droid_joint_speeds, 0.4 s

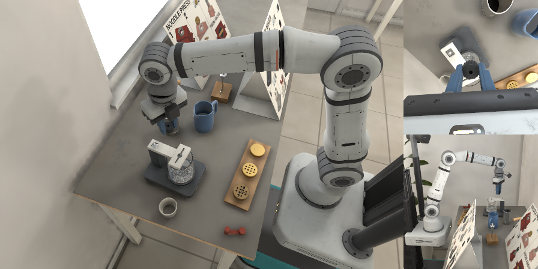R joints -15 16 88 0 76 -137, 558 129 205, 0 0 -100, -48 -88 1, 27. Torso joints 317. Base. Camera 312 505 794, 21 -54 -82, -93 -37 1

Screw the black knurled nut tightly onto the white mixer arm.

[-0.08, 0.20, -0.28, 0.00, 0.09, -0.61, 1.00, 0.000, 0.000, 0.000, 0.000]
